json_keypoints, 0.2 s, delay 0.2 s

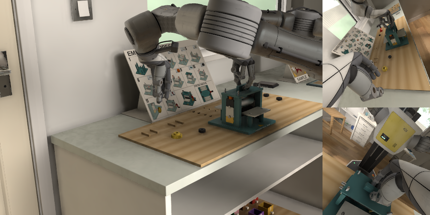R 555 9 916, -3 0 -100, -100 3 3, 12, tips 16 35 134, 26 62 136, 7 63 135, -12 47 60. L 568 402 957, 0 0 -100, -50 87 0, 29, tips 15 -28 134, 25 -74 135, 7 -74 135, -12 -74 131. Base. Camera -283 1229 1281, 69 -67 -29, -70 -71 -3
{"right": {"points": [559.4, 8.7, 1035.6, 571.3, 8.0, 915.2, 539.5, 9.1, 916.2], "thumb": [15.9, 34.8, 134.3], "index": [25.7, 62.5, 135.9], "middle": [7.1, 63.1, 135.5], "ring": [-11.5, 46.9, 60.0]}, "left": {"points": [567.4, 402.6, 1077.5, 555.5, 423.8, 957.4, 580.1, 380.9, 957.6], "thumb": [14.9, -28.0, 134.0], "index": [24.6, -73.5, 134.9], "middle": [6.9, -73.8, 135.1], "ring": [-11.8, -73.9, 131.1]}, "base": [0.0, 0.0, 0.000]}

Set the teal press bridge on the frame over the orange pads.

{"right": {"points": [559.2, 8.7, 1036.4, 576.5, 7.9, 915.8, 534.1, 9.3, 917.2], "thumb": [14.9, 28.3, 134.0], "index": [25.7, 71.2, 135.9], "middle": [7.1, 70.8, 135.5], "ring": [-11.5, 45.9, 63.0]}, "left": {"points": [567.3, 402.7, 1077.5, 555.4, 423.8, 957.4, 580.0, 380.9, 957.6], "thumb": [14.9, -28.8, 133.6], "index": [24.6, -74.1, 135.0], "middle": [6.9, -74.5, 135.1]}}
